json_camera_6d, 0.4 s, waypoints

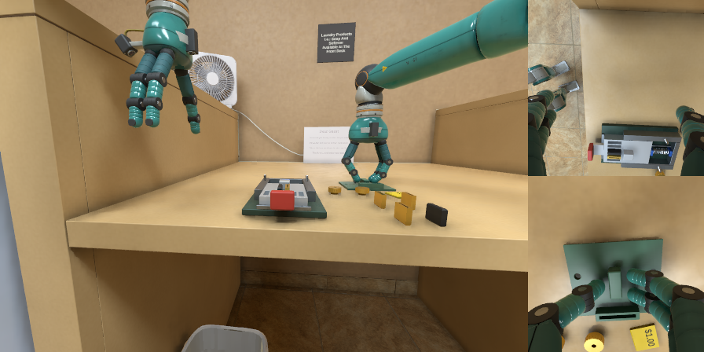R 259 3 547, 0 99 14, 99 1 -12, 23, tips 0 -21 145, 12 20 147, -12 20 146. L -143 -87 342, 0 99 14, 12 -14 98, 126, tips 0 75 145, 12 -74 147, -12 -74 147. Head -18 8. Camera 964, 0 -99 -14
{"right": {"position": [0.259, 0.003, 0.547], "rotation": [0.122, -0.141, 0.983, 0.993, 0.013, -0.121], "gripper": 0.023, "thumb": [0.000, -0.021, 0.145], "index": [0.012, 0.020, 0.147], "middle": [-0.012, 0.020, 0.146]}, "left": {"position": [-0.143, -0.087, 0.342], "rotation": [-0.993, -0.013, 0.120, 0.121, -0.138, 0.983], "gripper": 0.126, "thumb": [0.000, 0.075, 0.145], "index": [0.012, -0.074, 0.147], "middle": [-0.012, -0.074, 0.147]}, "head": [-0.319, 0.142]}

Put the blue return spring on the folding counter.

{"right": {"position": [0.237, -0.028, 0.533], "rotation": [0.122, -0.142, 0.982, 0.993, 0.014, -0.121], "gripper": 0.023, "thumb": [0.000, -0.021, 0.145], "index": [0.012, 0.020, 0.146], "middle": [-0.012, 0.020, 0.146]}, "left": {"position": [-0.143, -0.087, 0.342], "rotation": [-0.993, -0.013, 0.121, 0.122, -0.139, 0.983], "gripper": 0.126, "thumb": [0.000, 0.075, 0.145], "index": [0.012, -0.074, 0.147], "middle": [-0.012, -0.074, 0.147]}, "head": [-0.319, 0.141]}
